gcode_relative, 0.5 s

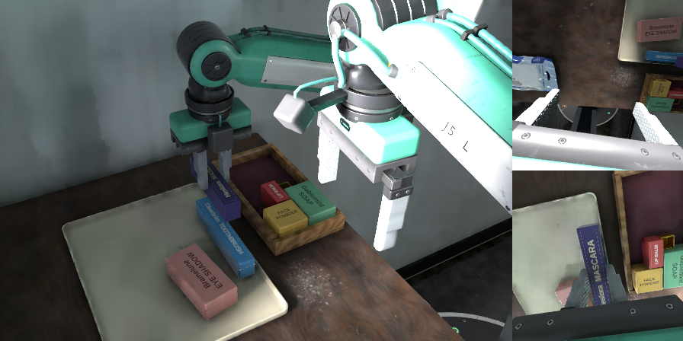R 502 -276 108, 1 0 -100, -100 -8 -1, 25. L 424 -9 240, 0 0 -100, 0 -100 0, 110. Camera 696 360 620, -31 -74 -60, -92 39 0

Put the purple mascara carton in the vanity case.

T1 G91 G1 X-88.1 Y-45.1 Z1.2 A0.3 B0.2 C0.5 S0.4
T2 G91 G1 X0.1 Y-0.3 Z0.0
